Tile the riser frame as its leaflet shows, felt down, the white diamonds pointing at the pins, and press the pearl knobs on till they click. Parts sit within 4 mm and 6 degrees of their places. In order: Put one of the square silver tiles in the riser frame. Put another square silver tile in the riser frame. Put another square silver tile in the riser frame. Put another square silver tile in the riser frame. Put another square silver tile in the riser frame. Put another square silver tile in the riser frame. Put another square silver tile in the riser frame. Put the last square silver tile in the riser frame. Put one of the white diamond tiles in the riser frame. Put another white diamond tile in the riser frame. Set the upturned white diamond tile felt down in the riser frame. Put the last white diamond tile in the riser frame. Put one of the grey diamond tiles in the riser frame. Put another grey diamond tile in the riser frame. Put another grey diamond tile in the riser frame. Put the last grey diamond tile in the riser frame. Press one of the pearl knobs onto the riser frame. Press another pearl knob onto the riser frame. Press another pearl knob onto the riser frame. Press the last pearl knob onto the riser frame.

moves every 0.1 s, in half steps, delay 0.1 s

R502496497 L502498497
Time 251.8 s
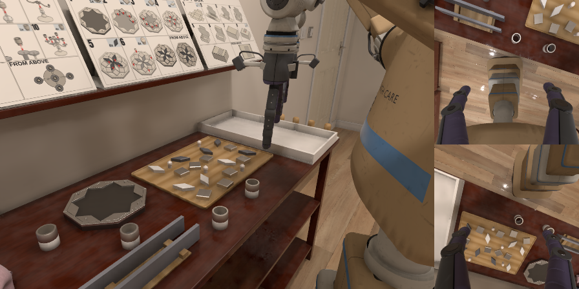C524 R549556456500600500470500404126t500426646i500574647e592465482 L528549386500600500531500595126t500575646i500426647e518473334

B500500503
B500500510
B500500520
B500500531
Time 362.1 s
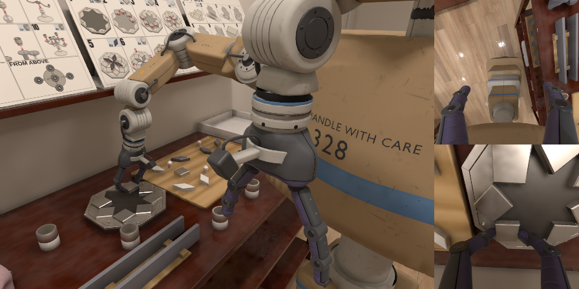C524 R432619443479597515443500418036t500474646i500527646e477516464 L516560320500600500436500577126t500575646i500426647e555484284

hold
hold
hold
hold
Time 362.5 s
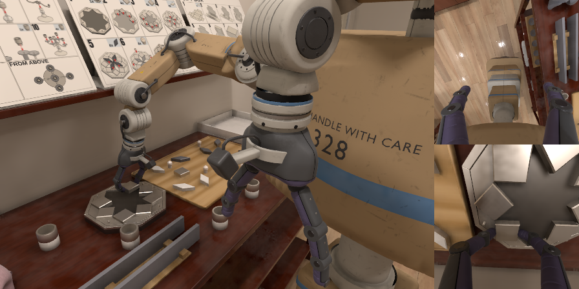C524 R432619443479597514443500418036t500474646i500527646e477516464 L516560320500600500436500577126t500575646i500426647e555484284

hold
Rt500503500i500494499
Rt500501500i500499500
Rt500498500i500502500
Rt500496500i500504500
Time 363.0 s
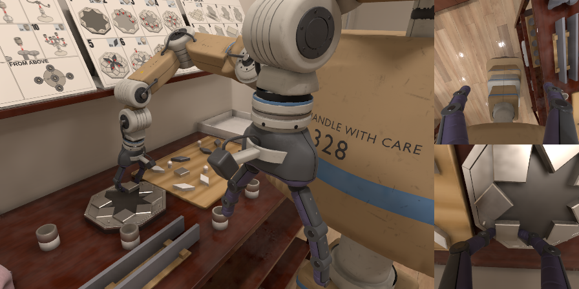C524 R432619443479597514443500418038t500473646i500528647e477516464 L516560320500600500436500577126t500575646i500426647e555484284

R503498499
hold
R504498500t500498500
hold
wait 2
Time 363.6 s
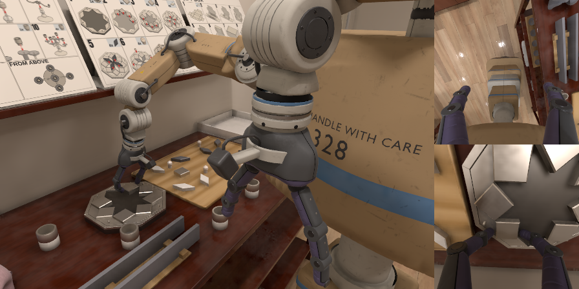C524 R432619443479597515443500418045t500469646i500531647e477516464 L516560320500600500436500577126t500575646i500426647e555484284

R503492499
R503484499t500498500
R502478501t500499500
R503476502502502501500
R512476507503504502500
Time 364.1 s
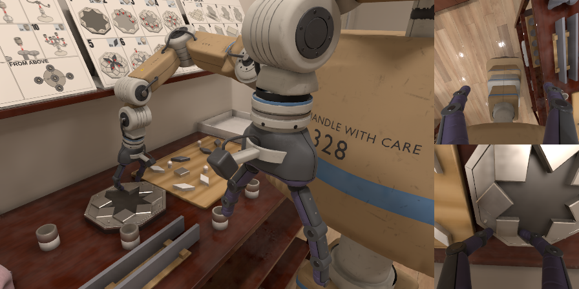C524 R432616443479597515443500418046t500468646i500531647e478514465 L516560320500600500436500577126t500575646i500426647e555484284

R523478516502504504500t500499500i500501500
R537478528503506506500
R550476538505508507500i500502500
R559476545508508507500t500499500e536454514
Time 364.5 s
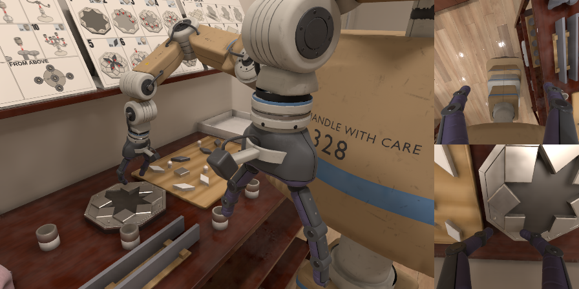C524 R437612447476595518440500420048t500467646i500532647e482506466 L516560320500600500436500577126t500575646i500426647e555484284

R568480555506508506500t500499500
R574488560505508507500
R576496564505508507500
R577508562508508507500
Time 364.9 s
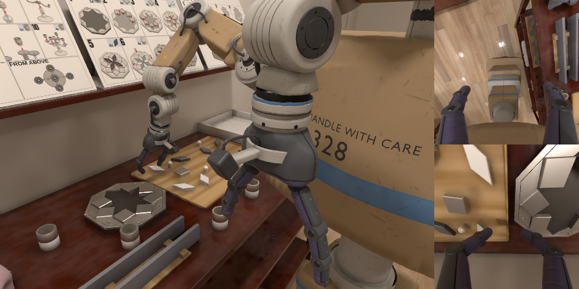C524 R449609457473593523436500423050t500467646i500533647e489498468 L516560320500600500436500577126t500575646i500426647e555484284

R575518559508508507500
R566526549505508507500
R553528540505508507500
R539526529504506505500
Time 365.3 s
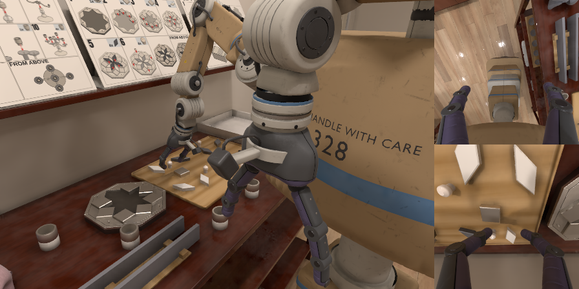C524 R463613469469591529431500427050t500466646i500533647e495495470 L516560320500600500436500577126t500575646i500426647e555484284

R526522519502504504500
R513518510
R508518502
R504516498
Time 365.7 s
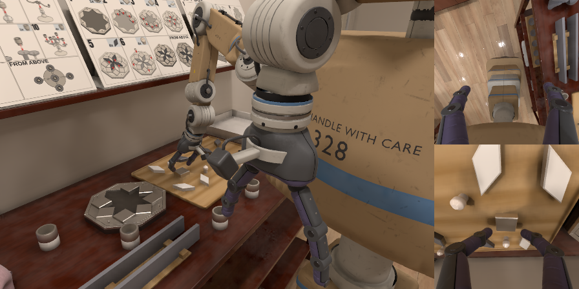C524 R469618474468589532429500430050t500466646i500533647e495499472 L516560320500600500436500577126t500575646i500426647e555484284

R503514499
R503510499
R502504501
hold
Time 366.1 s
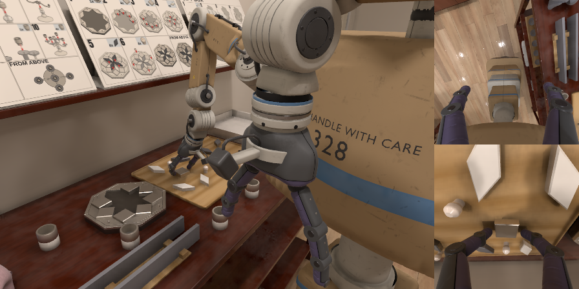C524 R469622474468589532429500430050t500466646i500533647e493502472 L516560320500600500436500577126t500575646i500426647e555484284

hold
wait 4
R503498499502498501500
hold
R503498499500500500500
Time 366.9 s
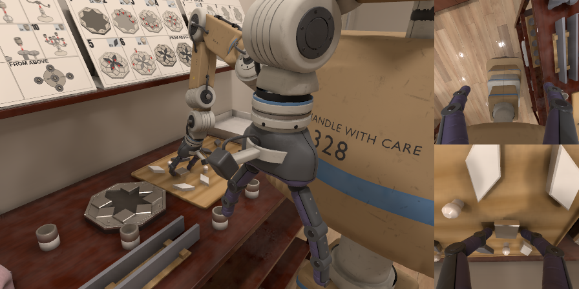C524 R469622474468589532429500429050t500466646i500533647e493503472 L516560320500600500436500577126t500575646i500426647e555484284

R502496501
hold
Rt500505500i500495500
hold
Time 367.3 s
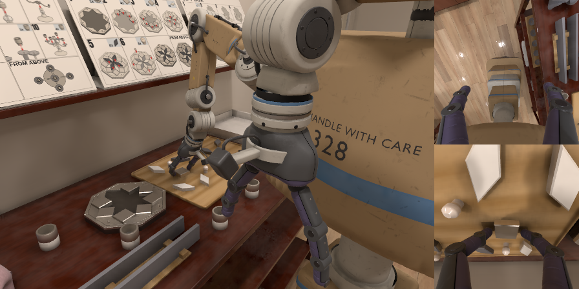C524 R469622474468589532429500429050t500466646i500533647e493503472 L516560320500600500436500577126t500575646i500426647e555484284

Rt500505500i500495500
Rt500505500i500495500
Rt500505500i500495500
Rt500501500i500499500
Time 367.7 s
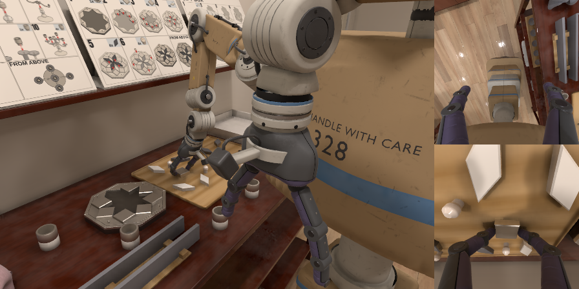C524 R469622474468589532429500429038t500472646i500527647e493503472 L516560320500600500436500577126t500575646i500426647e555484284

Rt500503499i500494498
Rt500506498i500489497
Rt500507498
Rt500507498
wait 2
R503490499
R503482499
R502474501
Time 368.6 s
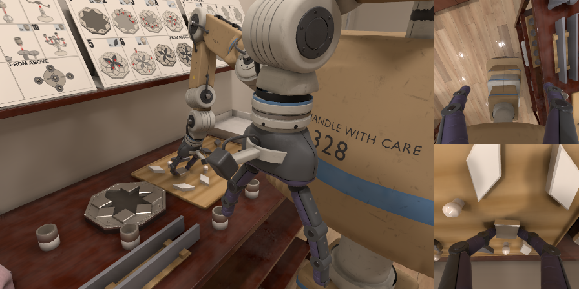C524 R469621474468589532429500429036t500473646i500526646e493501472 L516560320500600500436500577126t500575646i500426647e555484284

R498468499500498500500
R496466495500490500500e524476502
R487466490500480500500
R478466478500472500500
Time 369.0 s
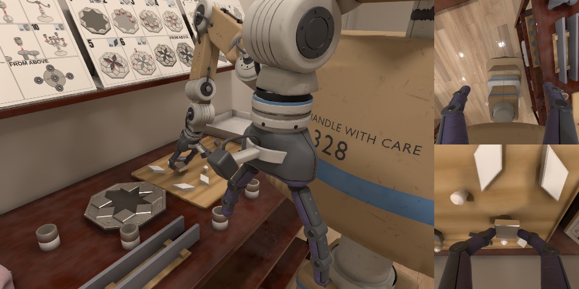C524 R468616474466589531433500426036t500473646i500526646e497497472 L516560320500600500436500577126t500575646i500426647e555484284

R461464467499466502500
R445468451499462502500
R432476441500462500500
R425484437500462500500
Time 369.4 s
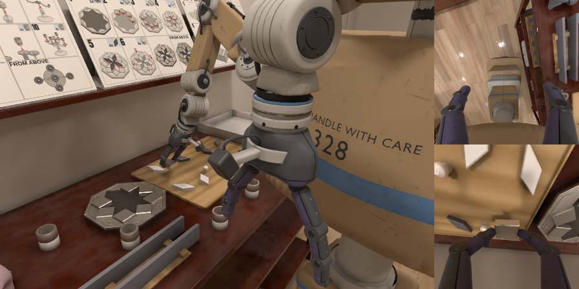C524 R456609464459589520456500410036t500473646i500526646e498492471 L516560320500600500436500577126t500575646i500426647e555484284

R423488438499462502500
R424492439499464502500
R426496435499464502500
R426500435500462500500
